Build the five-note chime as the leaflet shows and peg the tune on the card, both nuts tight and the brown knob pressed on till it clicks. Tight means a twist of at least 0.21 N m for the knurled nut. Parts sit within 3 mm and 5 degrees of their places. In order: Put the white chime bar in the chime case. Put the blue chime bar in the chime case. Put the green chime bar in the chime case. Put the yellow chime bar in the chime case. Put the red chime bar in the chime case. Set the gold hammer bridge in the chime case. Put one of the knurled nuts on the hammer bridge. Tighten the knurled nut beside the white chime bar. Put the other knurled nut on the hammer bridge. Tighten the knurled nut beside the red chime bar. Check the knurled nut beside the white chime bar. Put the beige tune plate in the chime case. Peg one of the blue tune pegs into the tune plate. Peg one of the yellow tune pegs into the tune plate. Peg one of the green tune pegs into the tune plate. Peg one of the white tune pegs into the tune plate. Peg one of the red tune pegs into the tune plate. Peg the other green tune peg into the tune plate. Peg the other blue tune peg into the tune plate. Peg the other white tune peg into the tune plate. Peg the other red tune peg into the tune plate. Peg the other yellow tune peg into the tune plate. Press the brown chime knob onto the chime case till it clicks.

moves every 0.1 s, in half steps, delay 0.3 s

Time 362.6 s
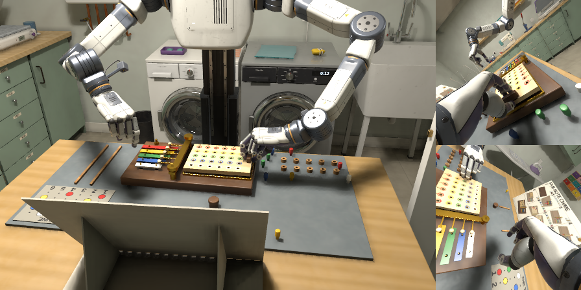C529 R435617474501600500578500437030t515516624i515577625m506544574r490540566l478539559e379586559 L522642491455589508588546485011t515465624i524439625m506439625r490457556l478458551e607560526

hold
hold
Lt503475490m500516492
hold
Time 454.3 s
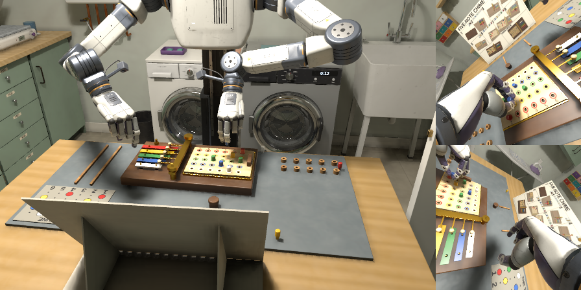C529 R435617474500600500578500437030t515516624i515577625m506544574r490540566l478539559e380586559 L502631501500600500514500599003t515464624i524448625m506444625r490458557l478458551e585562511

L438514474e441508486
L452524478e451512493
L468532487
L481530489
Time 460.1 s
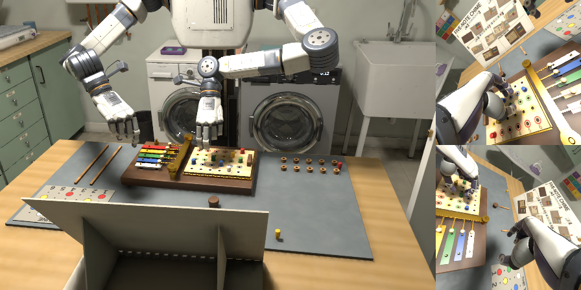C529 R435617474501600500578499437030t515516624i515577625m506544574r490540566l478539559e380586559 L489632498500600500506500600024t515473624i524434625m506433625r490460566l479461559e571566507

L566504539501482498500
L567506540500482500500
L567504540500482500500e545502526
L564502537500482500500
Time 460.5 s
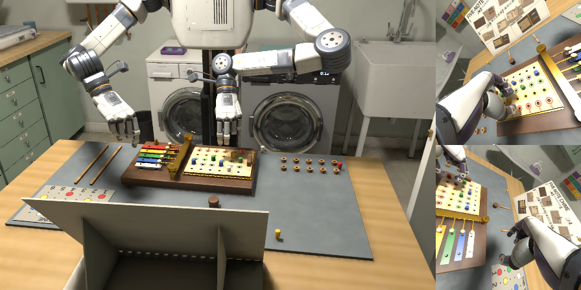C529 R435617474501600500578500437030t515516624i515577625m506544574r490540566l478539559e379586559 L503633505500600500493500600024t515473624i524434625m506433625r490460566l479461559e581568511

L564500537501482498500
L566504539501482498500
L567506540500482500500
L562520536500484500500e544502535
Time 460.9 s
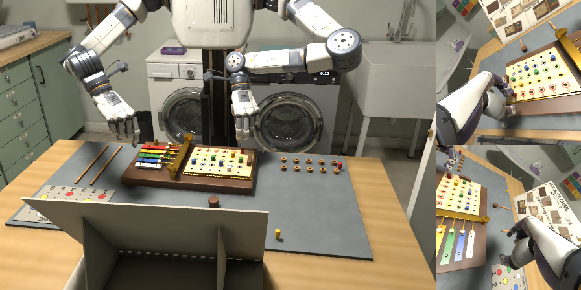C529 R435617474501600500578499437030t515516624i515577625m506544574r490540566l478539559e380586559 L516633513500600499481501598024t515473624i524434625m506433625r490460566l479461559e590569517

L553538529500488500500e533506530
L535554520501494498500e518512523
L518560510
L505554503
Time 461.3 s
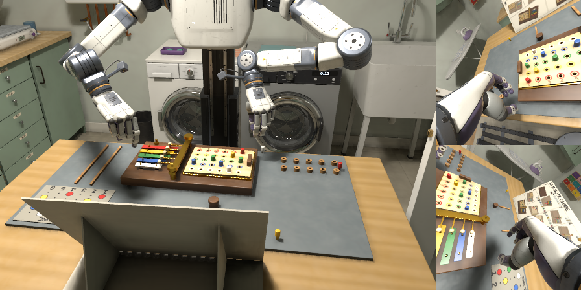C529 R435617474501600500578499437030t515516624i515577625m506544574r490540566l478539559e380586559 L529635521500600499469500595024t515473624i524434625m506433625r490460566l479461559e600570524

L499542502
L500530500
L500520500
L500514500
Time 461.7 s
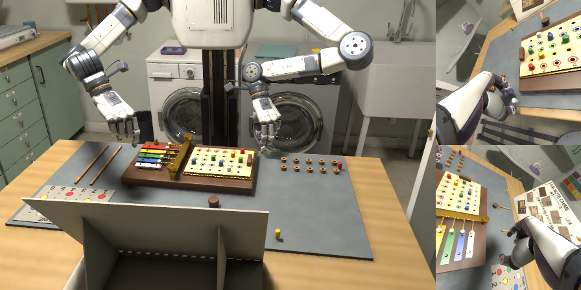C529 R435617474501600500578500437030t515516624i515577625m506544574r490540566l478539559e379586559 L534646524500600500466500594024t515473624i524434625m506433625r490460566l479461559e602573528

hold
hold
hold
Lt500496500i500505500m500505500
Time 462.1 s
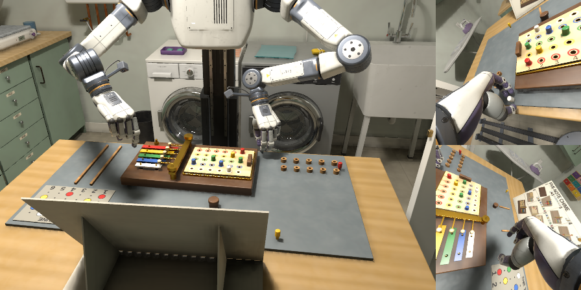C529 R435617474501600500578500437030t515516624i515577625m506544574r490540566l478539559e380586559 L534651524500600500466500594024t515473624i524434625m506433625r490460566l479461559e601576529

hold
Li499505500m500505500
Lt500497500i499505500m500505500
Lt500497500i500505500m500505500
Lt500497500i500505500m500505500
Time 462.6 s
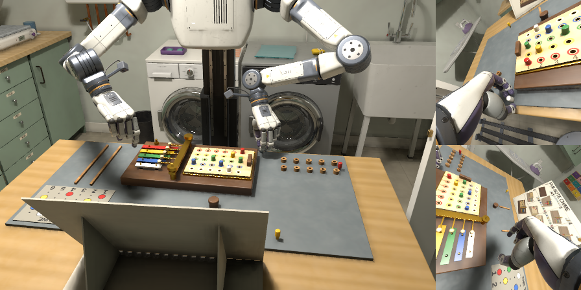C529 R435617474501600500578500437030t515516624i515577625m506544574r490540566l478539559e380586559 L534651524500600500466500594018t515470624i524437625m506437625r490460566l479461559e601576529

Lt500497500i500506500m500505500
Lt500496500i500506500m500505500
Lt500499500i500501500m500501500
Lt501494498i499501498m500502498r500500499l500500499
